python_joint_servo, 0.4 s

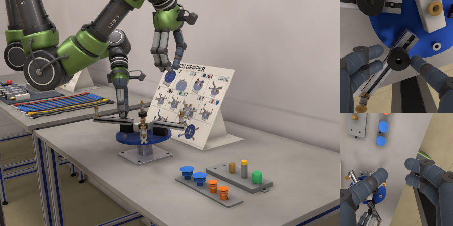R joints 30 4 132 39 -111 137, 424 -347 346, 0 0 -100, -82 -57 0, 23, tips 0 -20 145, 12 20 147, -12 20 146. L joints -24 -7 108 40 -93 103, 369 17 151, 0 0 -100, -26 -96 0, 35, tips 0 27 146, 12 -25 147, -12 -25 147. Torso joints 833. Base. Camera 76 -1347 490, 31 92 -25, 94 -33 -5
right.servo_j([0.531, 0.064, 2.295, 0.678, -1.933, 2.393])
right.gripper.move(0.023)
right.move_thumb(0.000, -0.020, 0.145)
right.move_index(0.012, 0.020, 0.147)
right.move_middle(-0.012, 0.020, 0.146)
left.servo_j([-0.414, -0.123, 1.880, 0.694, -1.619, 1.802])
left.gripper.move(0.035)
left.move_thumb(0.000, 0.027, 0.146)
left.move_index(0.012, -0.025, 0.147)
left.move_middle(-0.012, -0.025, 0.147)
torso.move(0.833)
base.move(0.000, 0.000, 0.000)

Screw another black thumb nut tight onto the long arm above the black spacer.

right.servo_j([0.533, 0.062, 2.300, 0.679, -1.934, 2.393])
right.move_thumb(0.000, -0.021, 0.145)
right.move_middle(-0.012, 0.019, 0.147)
left.servo_j([-0.466, -0.199, 1.946, 0.560, -1.328, 2.192])
left.gripper.move(0.036)
left.move_index(0.012, -0.026, 0.147)
